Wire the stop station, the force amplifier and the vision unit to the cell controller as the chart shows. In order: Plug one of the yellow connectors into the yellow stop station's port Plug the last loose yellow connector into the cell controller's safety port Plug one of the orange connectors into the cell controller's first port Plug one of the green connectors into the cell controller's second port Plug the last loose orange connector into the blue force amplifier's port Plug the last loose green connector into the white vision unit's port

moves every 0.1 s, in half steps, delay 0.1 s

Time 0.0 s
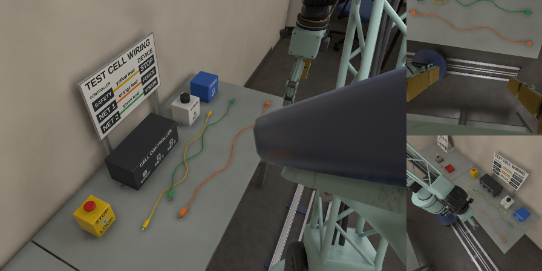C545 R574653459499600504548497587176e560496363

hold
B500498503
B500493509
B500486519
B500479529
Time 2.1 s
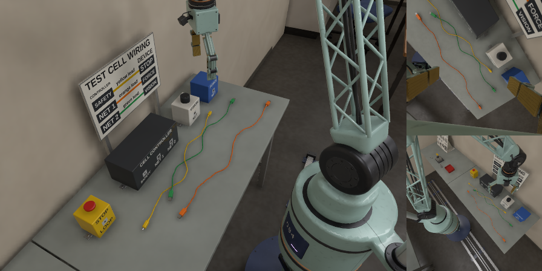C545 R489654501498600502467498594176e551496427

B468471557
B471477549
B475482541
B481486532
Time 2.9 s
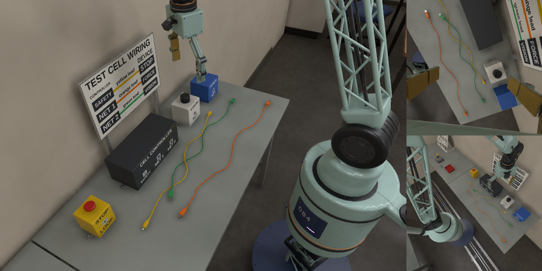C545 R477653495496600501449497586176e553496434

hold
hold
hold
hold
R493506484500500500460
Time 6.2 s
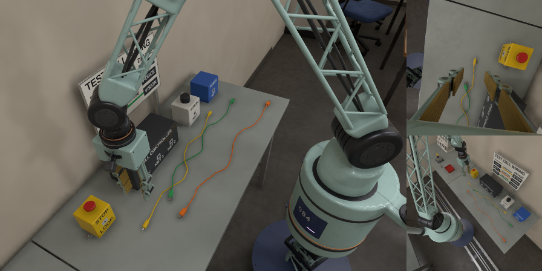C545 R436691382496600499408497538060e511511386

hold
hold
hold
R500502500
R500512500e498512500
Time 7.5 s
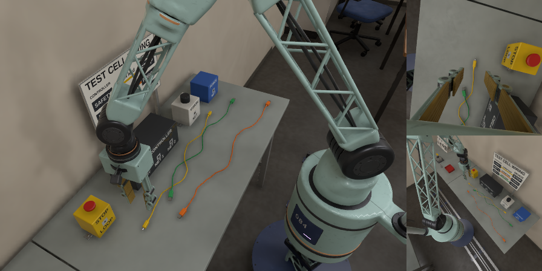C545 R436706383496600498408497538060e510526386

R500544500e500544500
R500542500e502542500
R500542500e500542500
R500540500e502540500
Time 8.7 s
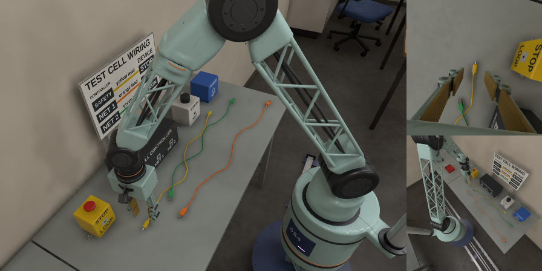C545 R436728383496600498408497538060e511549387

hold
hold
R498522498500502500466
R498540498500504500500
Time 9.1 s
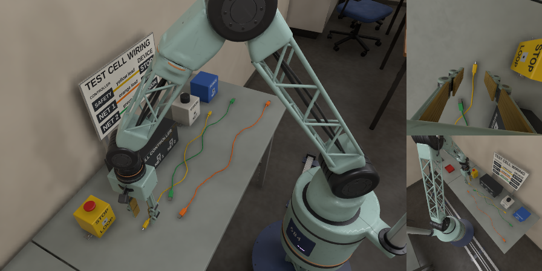C545 R436728383496600498408497539060e510549386

R498548498
R500538500
R500528500
R500516500
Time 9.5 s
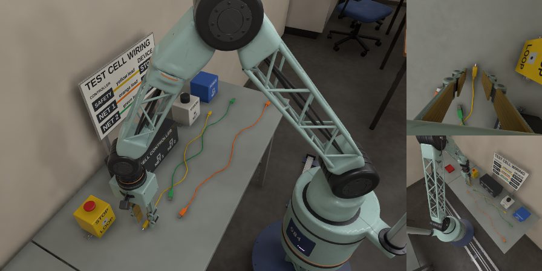C545 R435738382497600499408498540030e504554386

R502506500
hold
hold
R500500500500500500474
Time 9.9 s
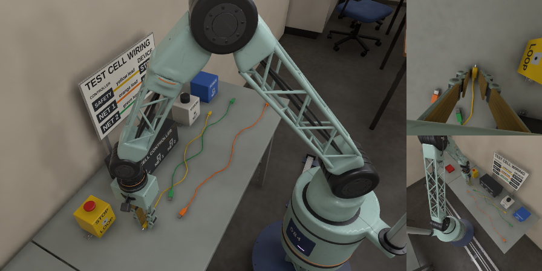C545 R436739382496600498408497540026e504554386

hold
hold
hold
hold
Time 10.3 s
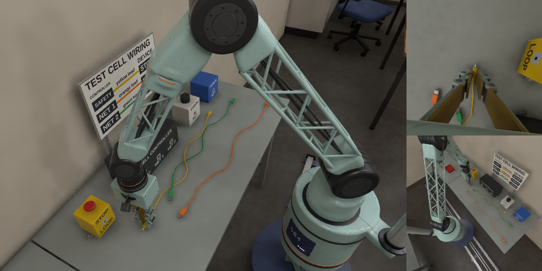C545 R436739382496600498408497540013e504555386

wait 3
R500490500
R500480500500502500500
R500474500500512500500
R498474500500522500500
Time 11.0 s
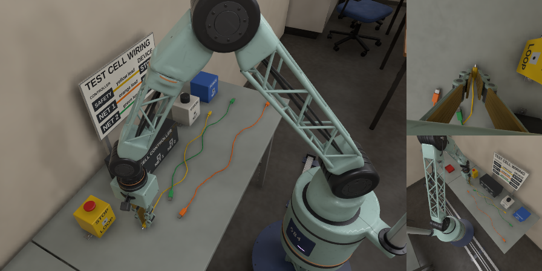C545 R436736382496600499409497541013e506553386

R497474497500530500500
R493474496500534500500
R489478493500536498500
R488480491500536498500
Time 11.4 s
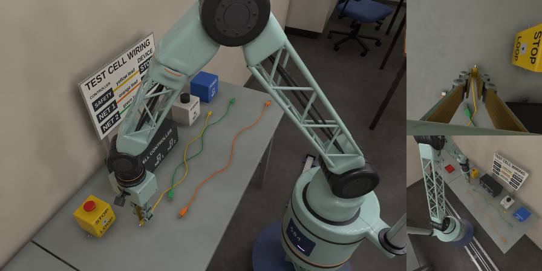C545 R435731383496600500421497561013e509550386

R486484489500536500500
R485486486500536500500
R481488485500536500500
R479492485500536500500
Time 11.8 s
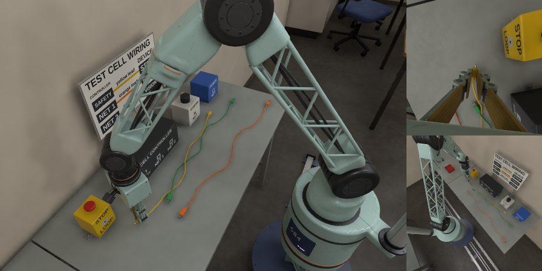C545 R432727381496600501440497580013e509550384

R481496483498536502500
R479498483498536502500
R479498483500536500500
R479498485500536500500
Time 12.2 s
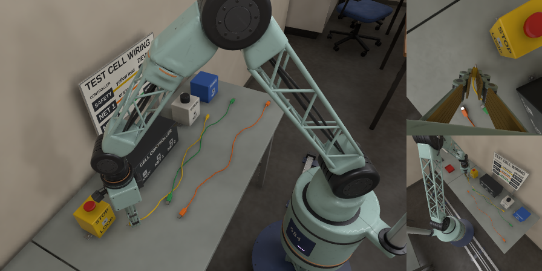C545 R428726379497600501464498593013e507552382

R476498486500534502500
R476500486500534502500
R476500486500536502500
R476500488500536502500
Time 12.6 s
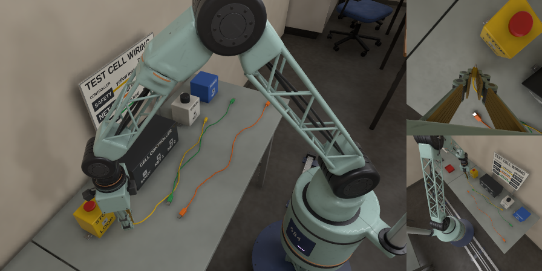C545 R424726377497600502487497599013e506553381

R475502492498536502500
R474506496498536502500
R473508500500536500500
R475508502500536500500
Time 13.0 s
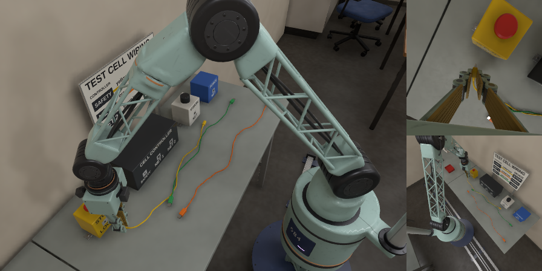C545 R419727376498600503517498598013e501557381

R476506507500536502500
R482506508500534502500
R484506507500528502500
R488504506502520500500
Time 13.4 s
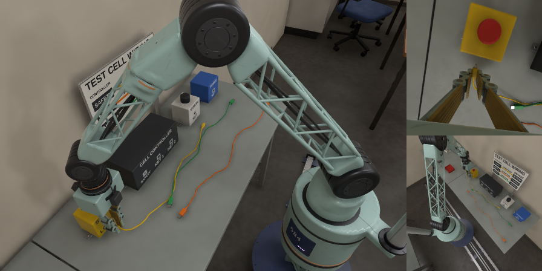C545 R415728377499600503542498591013e498559381

R493500505502510500500
hold
R500500500
hold
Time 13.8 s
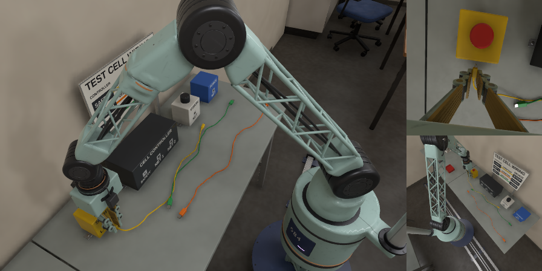C545 R414728378499600504548497588013e498560381

R500500500500502500500
R496500501
R491500504
R488500506
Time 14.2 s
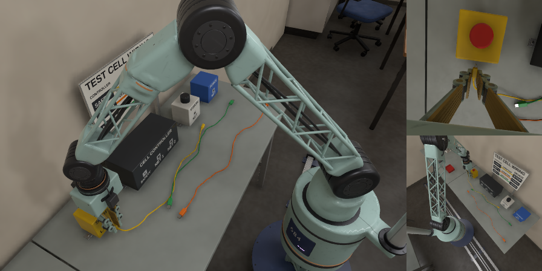C545 R414728378499600504549497587013e497560381

R488498506
R490498506
R490500506
R491502504
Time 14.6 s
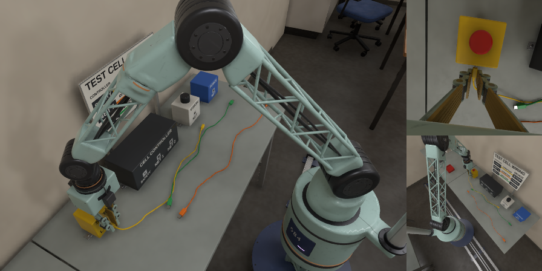C545 R412728379499600504549497587013e497561382

R491502504
R490502506
R488502508
R486502507
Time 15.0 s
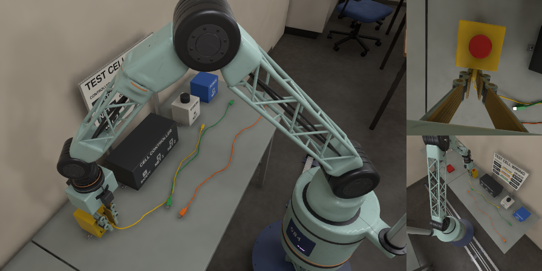C545 R410728380499600504549497587013e496562382

R484502509
hold
hold
hold
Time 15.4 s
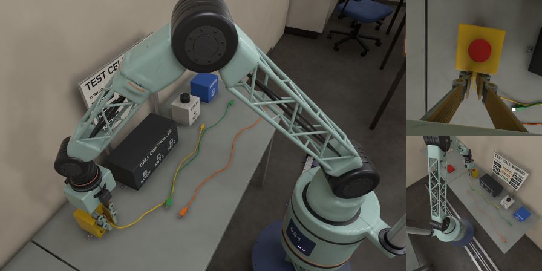C545 R409728380500600504549497587013e495563383

hold
hold
R498502502
R502502498
R504502499
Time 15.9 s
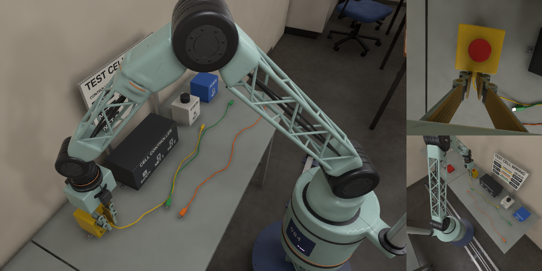C545 R409728380498600504549497587013e495562383

hold
hold
hold
hold
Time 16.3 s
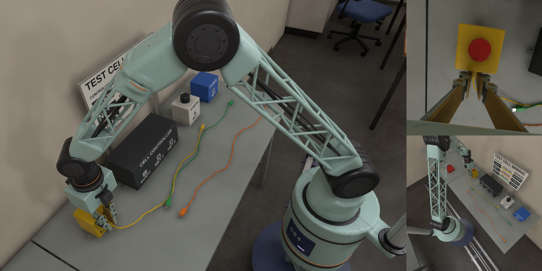C545 R409728380498600504549497587013e496562383

R502500500500500498515
hold
R500500500
R498498498
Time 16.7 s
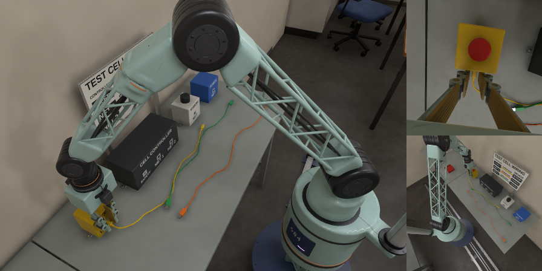C545 R409728380499600504548497587028e495562383

R500492498
R504486499
R511476496
R519468496
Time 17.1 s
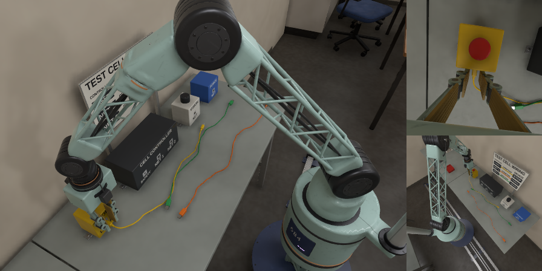C545 R410726380499600504548497587028e496561383

R539460511500508500500
R558460534498516500505
R573472556498520500500
R577484569500524498500
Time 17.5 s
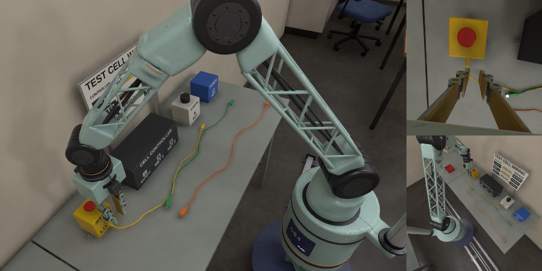C545 R422718386498600504557498582033e508551386

R573494576500526498497
R568498579501524496500
R565500583501524496500
R563500582501524496500
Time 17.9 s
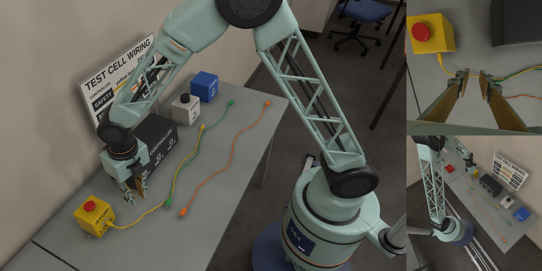C545 R435717400498600503569499572030e516546393

R560500586501526496500
R558502589503524497500
R555504591503524497500
R555502591503524497500
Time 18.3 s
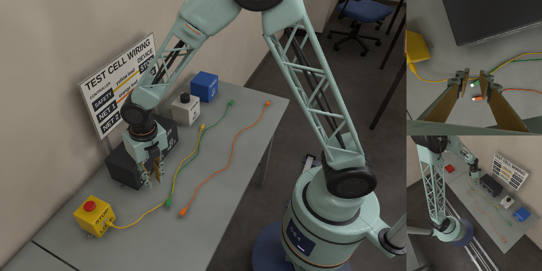C545 R449718419499600503581499559030e523542403

R555502593503526497500
R554502594503526497500
R554500596505524497500
R552498596505524497500
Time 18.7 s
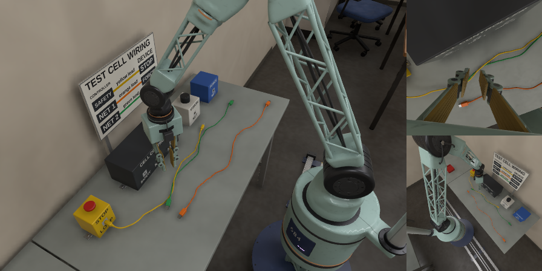C545 R463718440500600502591499540030e531539416

R550498596505524497500
R548500597503524497500
R546502597503524497500
R548502597505526497500
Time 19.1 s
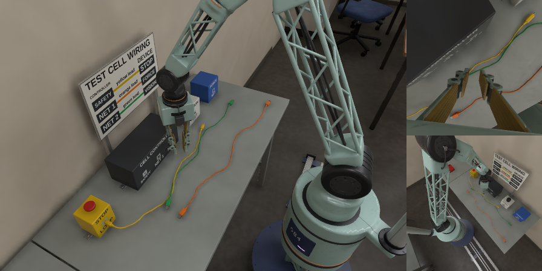C545 R474718460501600501597499523030e536538426

R547502599505526497500
R545502600505524497500
R540504602505524497500
R538502601505524497500
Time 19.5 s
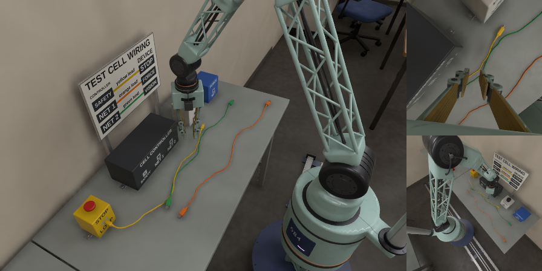C545 R484718480502600501600498505030e541539437

R536504603505524497500
R535510600505524497500
R532520593503526497500
R528526584504526499500
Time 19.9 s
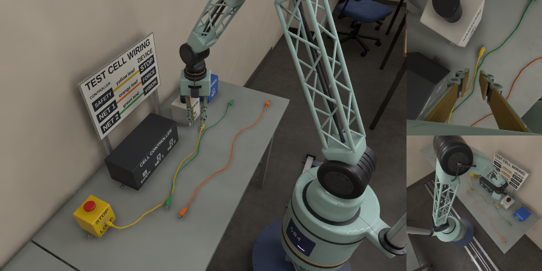C545 R492720501503600501599498487030e543543449

R521536560504524499500
R513540534504524499500
R503534515505520497500
R499522504504514499500
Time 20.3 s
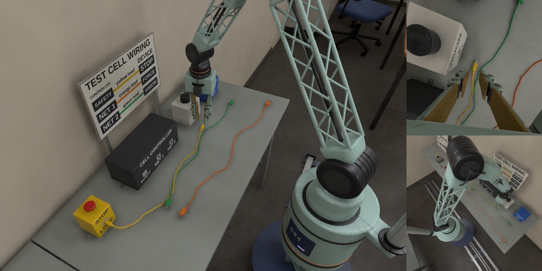C545 R495727509503600500596497471030e542547457

R498510500
hold
hold
hold
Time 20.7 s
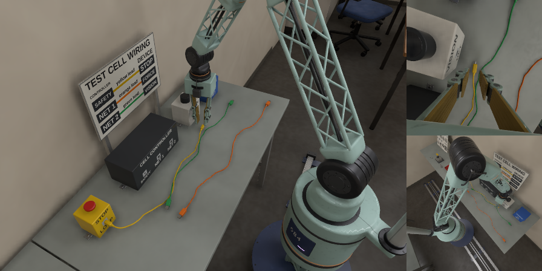C545 R495729509503600502594497467030e540548458

R499518504500500500496
R499536506
R499544504
R500538500
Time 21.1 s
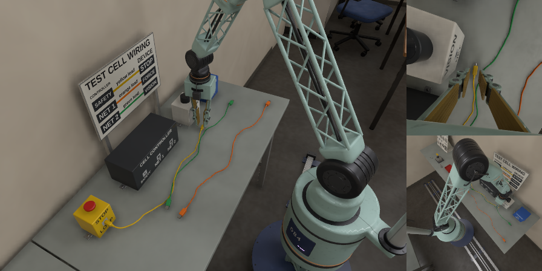C545 R495735509504600501594497467026e537551461

R500526500
R500516500
R500504500
R500502500
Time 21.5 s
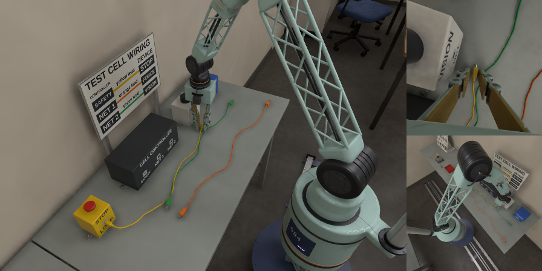C545 R495738509503600501594497467026e536553463

hold
R500502500500502500474
hold
hold
hold
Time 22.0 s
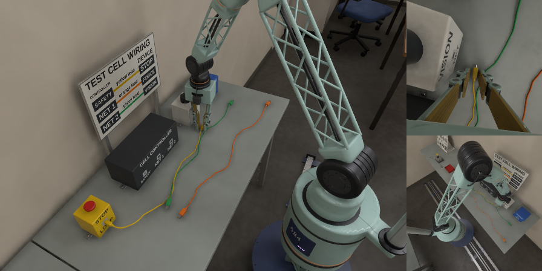C545 R495739509504600501594497467021e535553463

hold
hold
hold
hold
R501484496
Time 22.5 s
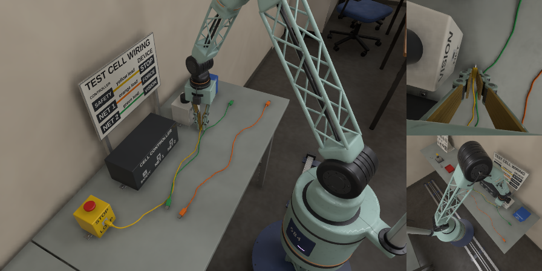C545 R495739509503600501594497467013e535553463

R497468485500498500500
R490464455500488500500
R480476426500476498500
R474486408500468498500
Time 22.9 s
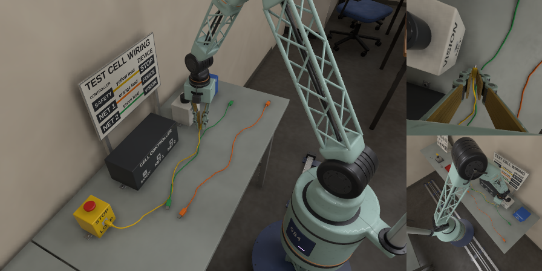C545 R494733503503600502596498472013e537550458

R471492403498466500500
R466498404496464501500
R464500406496464501500
R461502409496462501500
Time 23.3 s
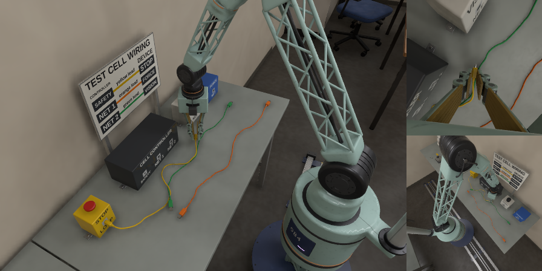C545 R486731484503600505600497498013e534546445

R459502409496462501500
R455500410496464501500
R453498409496464501500
R451498411496462501500
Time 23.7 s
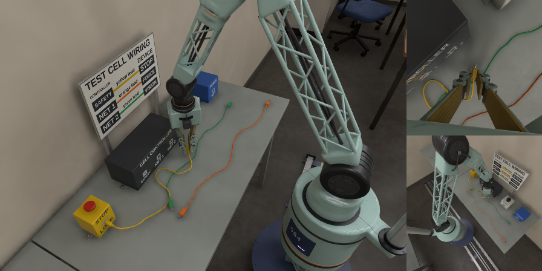C545 R477731465502600506597496524013e528545434

R450500413496462501500
R452500413496464501500
R454498412496464501500
R455496410496462501500
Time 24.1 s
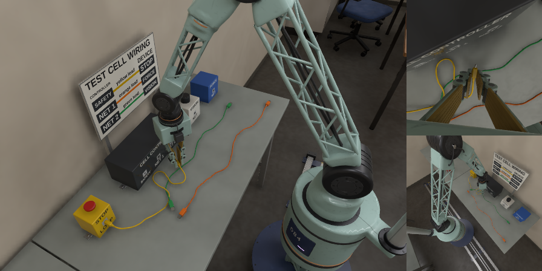C545 R465731445501600506585496553013e521545420

R454494412496462501500
R446492424496464501500
R435490444496464501500
R436492475494464501500
